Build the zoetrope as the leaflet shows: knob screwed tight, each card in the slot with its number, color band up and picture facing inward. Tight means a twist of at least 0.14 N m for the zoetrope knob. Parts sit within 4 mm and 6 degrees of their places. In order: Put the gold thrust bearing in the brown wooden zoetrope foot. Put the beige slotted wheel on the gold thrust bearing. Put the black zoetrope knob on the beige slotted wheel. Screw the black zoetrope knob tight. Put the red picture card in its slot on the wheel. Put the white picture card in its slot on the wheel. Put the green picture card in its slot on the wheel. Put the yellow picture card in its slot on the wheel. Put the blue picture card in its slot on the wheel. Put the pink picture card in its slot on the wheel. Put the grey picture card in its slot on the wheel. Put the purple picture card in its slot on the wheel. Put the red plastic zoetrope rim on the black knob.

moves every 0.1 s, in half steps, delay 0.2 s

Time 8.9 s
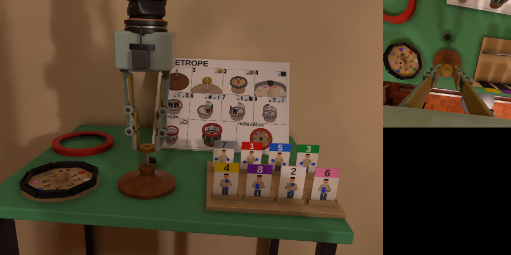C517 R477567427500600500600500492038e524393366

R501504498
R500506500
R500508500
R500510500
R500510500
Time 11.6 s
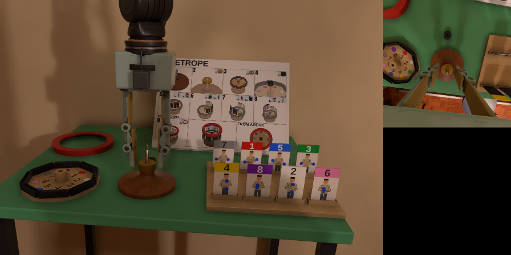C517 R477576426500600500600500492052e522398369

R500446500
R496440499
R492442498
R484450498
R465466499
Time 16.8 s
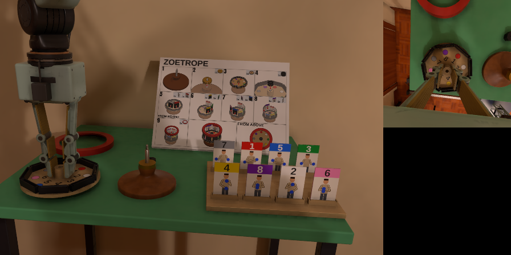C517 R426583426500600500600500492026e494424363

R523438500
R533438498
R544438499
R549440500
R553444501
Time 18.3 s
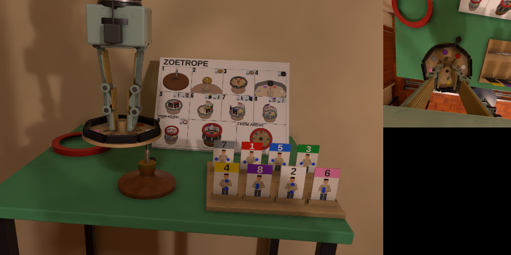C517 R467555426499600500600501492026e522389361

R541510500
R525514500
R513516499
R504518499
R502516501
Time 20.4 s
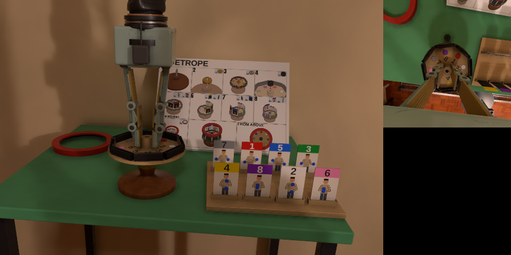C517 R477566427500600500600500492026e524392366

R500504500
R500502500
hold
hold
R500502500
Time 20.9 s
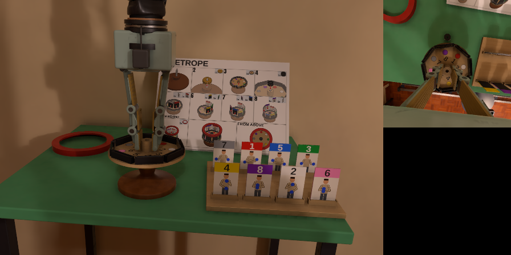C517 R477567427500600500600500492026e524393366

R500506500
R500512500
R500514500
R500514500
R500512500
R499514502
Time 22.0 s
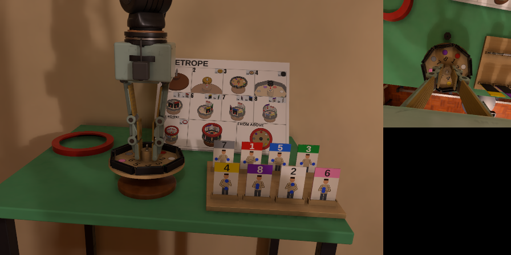C517 R477573427500600500600500492026e522397368

R500506500500500500520
hold
hold
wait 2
R500498500
hold
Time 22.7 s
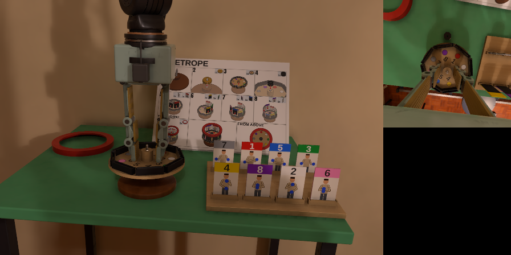C517 R477574427500600500600500492046e522397369

hold
R500494500500496500500
R500486500500490500500
R501472498500484500500
R501462498500478500500
R501452498500470500500
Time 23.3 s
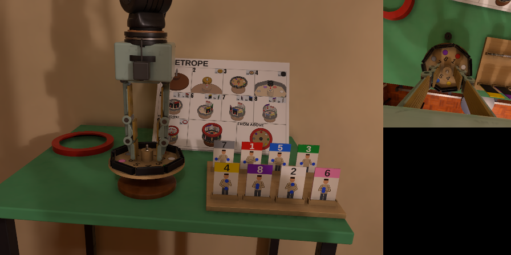C517 R477572427500600500600500496046e522396368

R498448501500466500500
R498454508498464499500
R500464516498464499500
R501478529498464499500
R498488539500464500500
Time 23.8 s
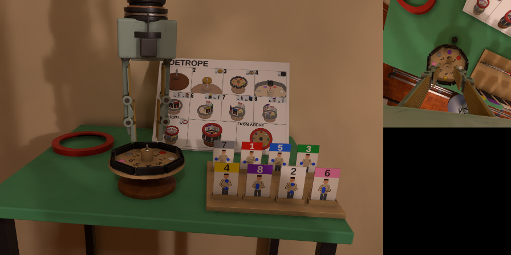C517 R477560427500600500597500524046e526388364

R498498549500464500500
R497500551500466500500
R497502553500466500500
R497502551502464501500
R498504549502464501500
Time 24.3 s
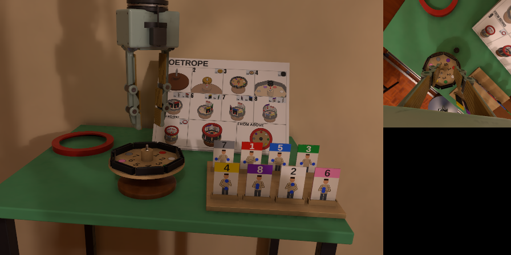C517 R476557439500600499582501558046e528394370

R497506543502464501500
R497512536504464501500
R498514531504464501500
R502516525502466501500
R502522523502466501500
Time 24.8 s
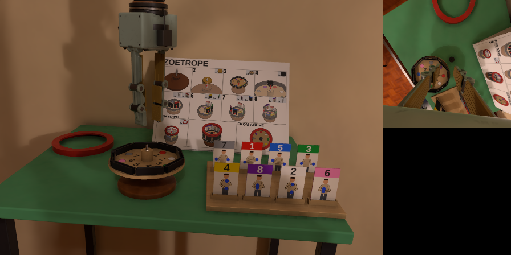C517 R475559451500600499557500583046e527401376

R500520516502464501500
R499516510502464501500
R500518506502464501500
R501516504502466501500
R500512500502470501500
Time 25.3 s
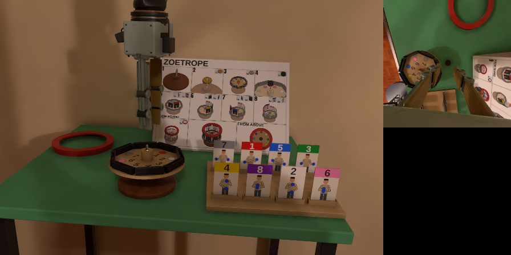C517 R476563455501600499529500596046e527405379

R498508499502474501500
R498506499500482500500
R500504500500490500500
hold
R500500500499498502500
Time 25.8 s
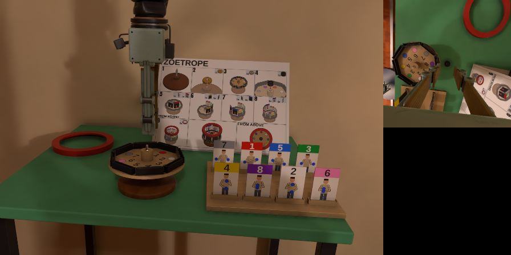C517 R475566456501600500502500600046e526407380

hold
R500500500500500500500
R500500500
hold
R500500500500496500500
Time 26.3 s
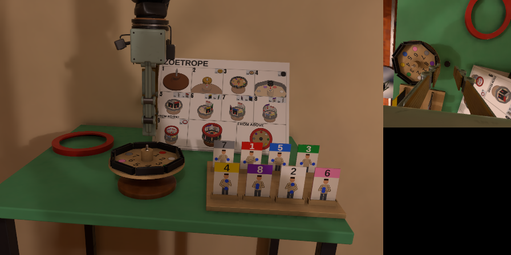C517 R475567456500600500500500600046e526407380

R500500500500474500500
R500500500500450500500
R500500500500432500500
R500500500500424500500
R500500500500420500500
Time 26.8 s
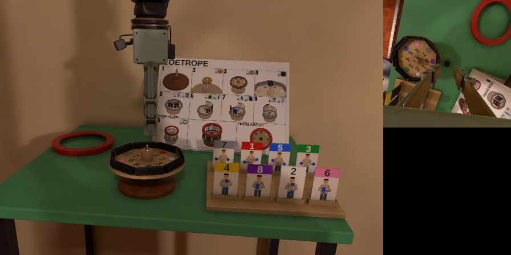C517 R475567456500600500474500597046e526407380

R500500500500420500500
R500500500500420500500
R500500500500420500500
R500500500500422500500
R499502502500434500500
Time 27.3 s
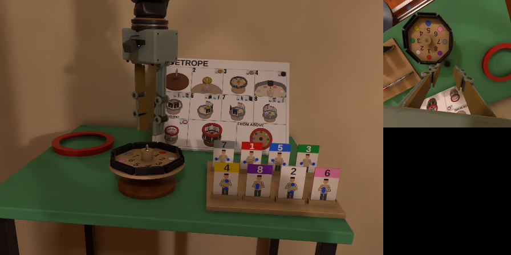C517 R475567456500600500414500552046e526407380

R501508502500452500500
R502516501500468500500
R500524500500476500500
R498534499500486500500
R500542500500496500497
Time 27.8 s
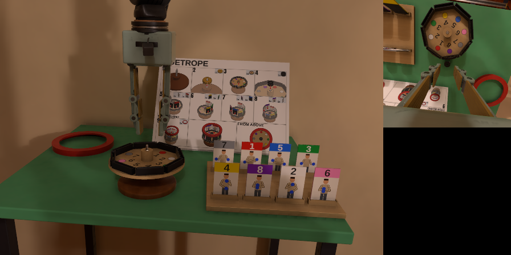C517 R476568456500600500400500507046e526408380

R500544500
R500542500501500502496
R500540500
R502532501
R500518500
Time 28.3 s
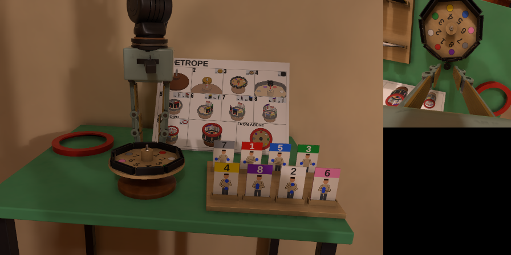C517 R475579456500600500400500500042e524415383

hold
hold
hold
R500504500
R500508500500500500497
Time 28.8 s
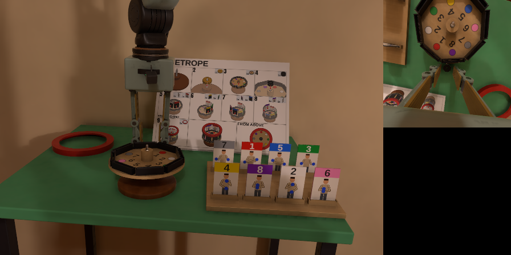C517 R476584456500600500400500500042e524418385

R500512500
R500516500500500500497
R500520500
R500520500
R500512500
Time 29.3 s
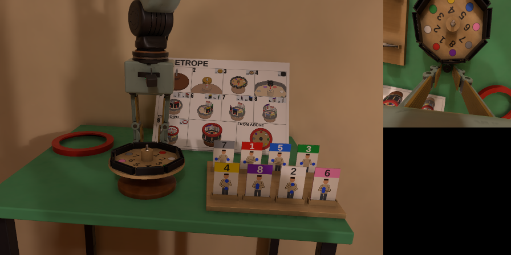C517 R476587456500600500400500500039e523420386

R498508499
hold
R500502500
hold
hold
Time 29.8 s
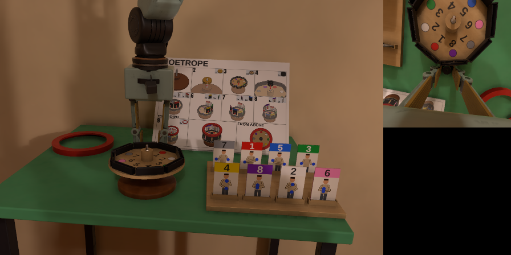C517 R475590456500600500400500500039e522422386

R500500500500502500481
hold
hold
hold
hold
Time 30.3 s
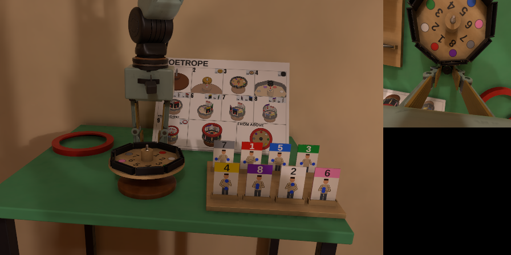C517 R475589456500600500400500501034e522422386

hold
hold
R500500500500500500504
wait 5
R500492500
R500484500
R500468500
R502456501
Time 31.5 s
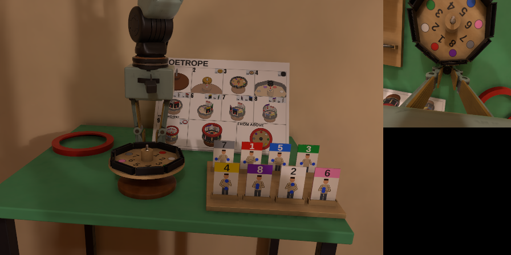C517 R476588456499600500400499501027e523420386

R502442499
R503436497
R499432496499498498500
R497434495499496498500
R497438489499492498500
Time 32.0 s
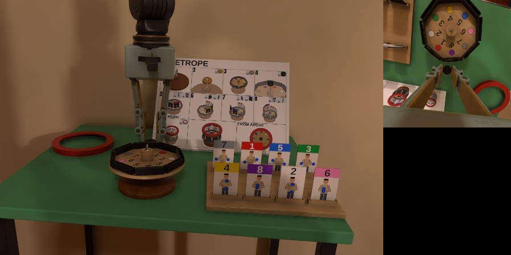C517 R476572455499600501400499500027e526410381

R500442477498488499500
R501454463498482499500
R504470452498480499500
R503484441498478499500
R503492435498476499500
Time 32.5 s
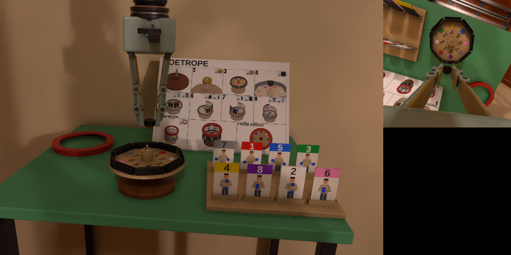C517 R476559447499600501401499487027e528397373

R501498432499476498500
R502500436497478497500
R502502445496482499500
R501506457496486499500
R502512469496490499500
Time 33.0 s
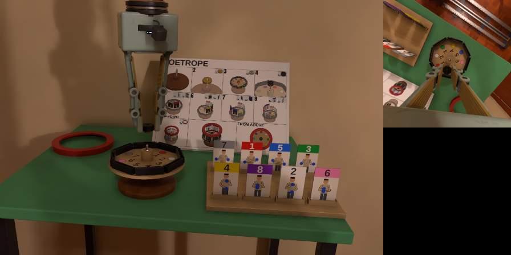C517 R477558430499600502406500467027e527388364

R502518484498494499500
R502518494
R501514498
R502510501
R502506501
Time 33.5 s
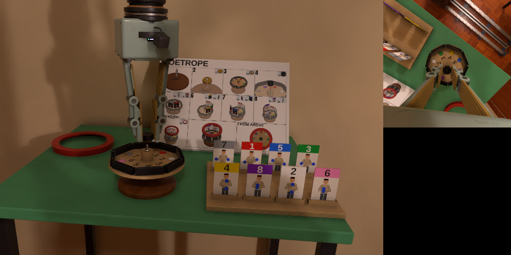C517 R477562426500600500408500462027e525389364

hold
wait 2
R499500502
R498502501
R499504502
R500506500
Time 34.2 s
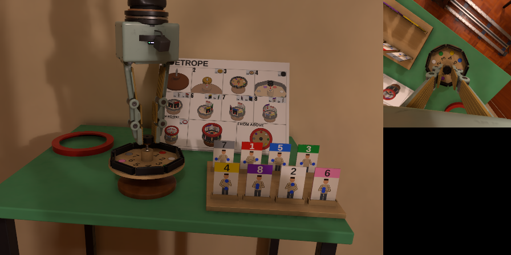C517 R477563426500600500408500462027e525390364

R500506500
hold
R499504502
hold
hold
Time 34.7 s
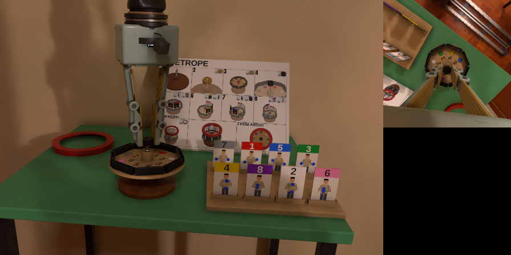C517 R477564426500600500408500462027e525391365

hold
R500500500500518500500
R500500500500540500500
R500500500500558500500
R500502500500572500500
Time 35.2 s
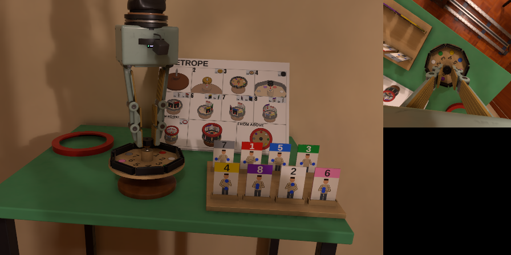C517 R477564426500600500404500471027e525391365

R500502500500578500500
R500500500500578500500
R500500500500578500500
R500500500500578500500
R500502500500578500500
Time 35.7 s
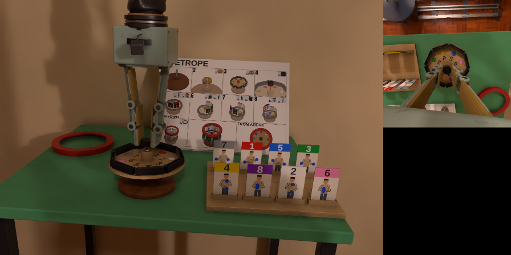C517 R477565426500600500408500540027e525391365

R500500500500580500500
R500500500500580500500
R500500500500578500500
R500500500500578500500
R500500500500580500500
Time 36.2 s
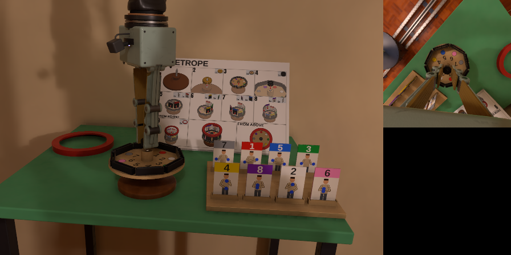C517 R477565426500600500461500592027e525391365

R500500500500580500500
R500500500500580500500
R500500500498578499500
R500500500498578499500
R500502500500580500500
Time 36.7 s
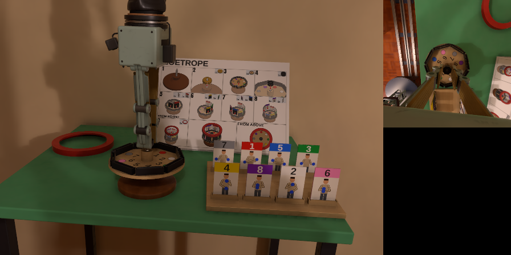C517 R477565426500600500528500596027e525391365

R500502500500580500500
R500500500500570500500
R500500500500554500500
R501500498500534500500
R501500498500514500500
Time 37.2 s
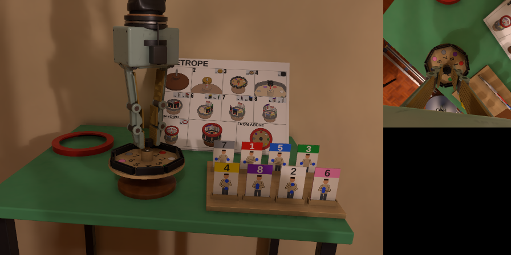C517 R477565427500600500588500548027e525391366

hold
R500500500
hold
R500500500500510500500
R500500500500528500500
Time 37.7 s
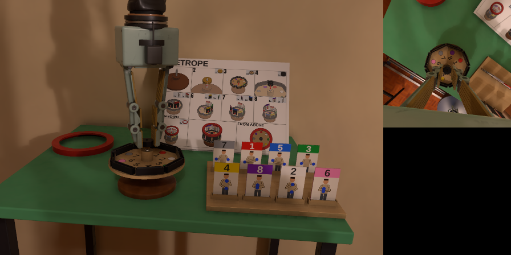C517 R477565426500600500592500539027e525391365

R500500500500550500500
R500502500500568500500
R500500500500578500500
R500500500500580500500
R500500500500580500500
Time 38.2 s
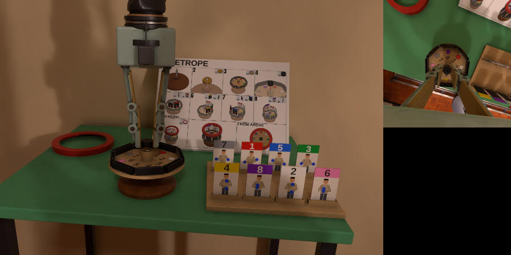C517 R477565426500600500600500496027e525392366

R501500498500580500500
R501500498500580500500
R501500498500578500500
R501500498500580500500
R501500498500580500500
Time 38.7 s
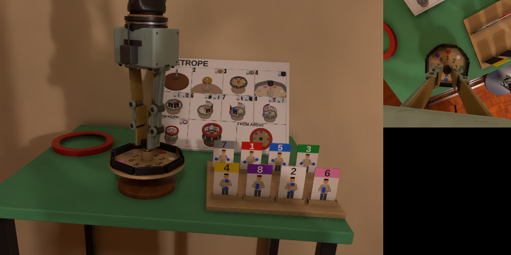C517 R477565426500600500569500428027e525392366

R500500500500580500500
R500500500500580500500
R500500500500580500500
R500500500500574500500
R500500500500558500500
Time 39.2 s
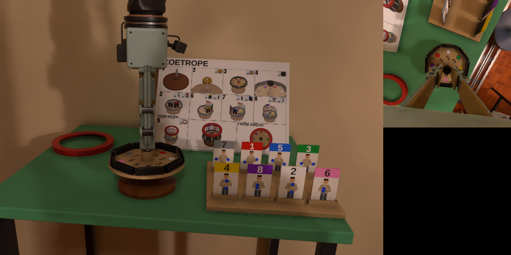C517 R477565426500600500500500400027e524392366

R500500500500538500500
hold
R500500500500504500500
hold
hold
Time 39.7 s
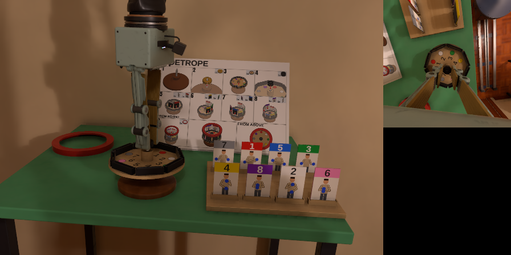C517 R477565426500600500462500407027e524392366

R500500500500502500514
R500500500500502500511
R500500500500500500500
hold
hold
hold
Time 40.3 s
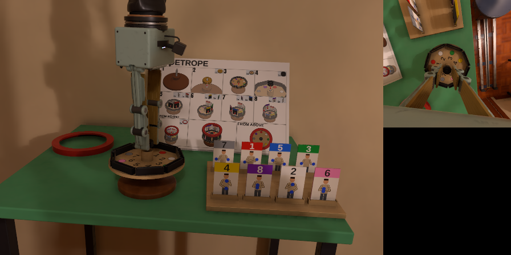C517 R477565426500600500462500408038e524392366

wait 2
R500502500500478500500
R500502500500456500500
R500500500500438500500
R500498500500426500500
R500498500500420500500
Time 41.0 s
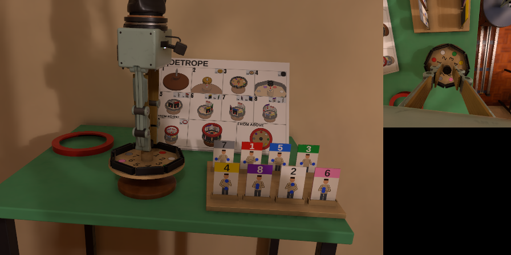C517 R477566426500600500490500401038e524392366

R500500500500422500500
R500502500500422500500
R500502500500422500500
R500500500500422500500
R500498500500420500500
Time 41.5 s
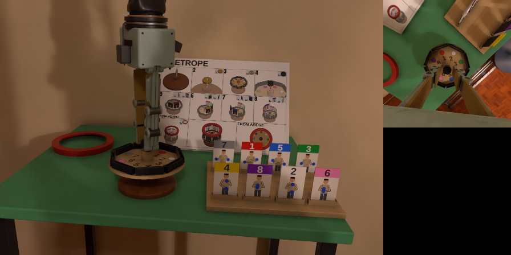C517 R477566426500600500561500421038e524392366

R500500500500420500500
R500500500500422500500
R500500500500422500500
R499500502500422500500
R499500502500422500500
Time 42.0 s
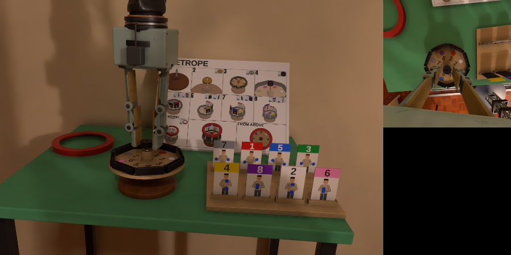C517 R477566426500600500599500485038e524392366

R500500500500422500500
R501500498500422500500
R500500500500422500500
R500500500500420500500
R500500500500420500500
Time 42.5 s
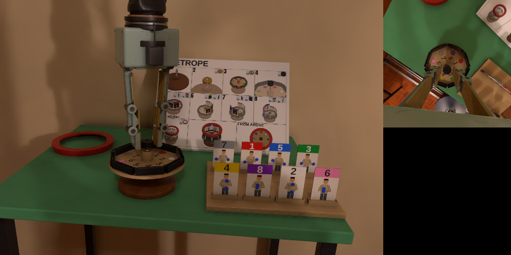C517 R477566426500600500587500550038e525392366

R500500500500422500500
R500500500500422500500
R500500500500422500500
R500500500500422500500
R500500500500422500500
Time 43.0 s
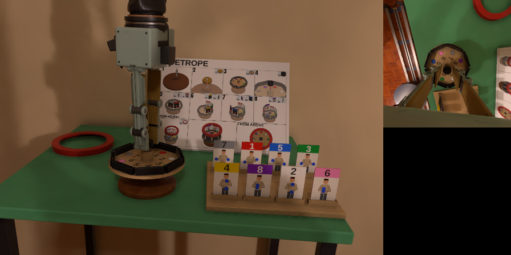C517 R477566426500600500529500596038e525392366

R500500500500422500500
R500500500500420500500
R500500500500420500500
R500500500500422500500
R500500500500422500500
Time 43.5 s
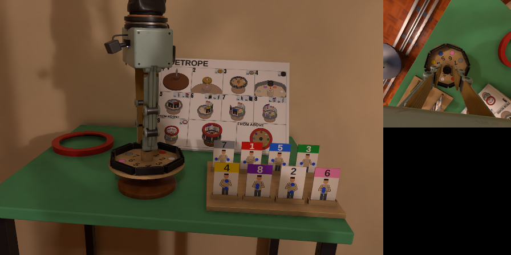C517 R477566426500600500448500586038e524392366

R500500500500422500500
R500500500500422500500
R500500500500422500500
R500500500500422500500
R500500500500420500500
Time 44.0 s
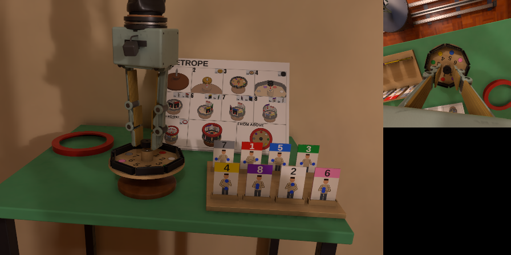C517 R477566426500600500404500527038e524392366

R500500500500424500500
R500500500500436500500
R500500500499454502500
R500500500499476502500
hold
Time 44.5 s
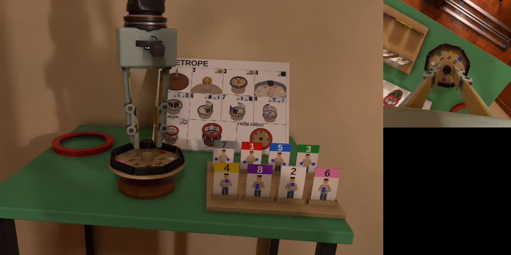C517 R477566426500600500405500468038e524392366

hold
hold
R500500500500500500484
hold
hold
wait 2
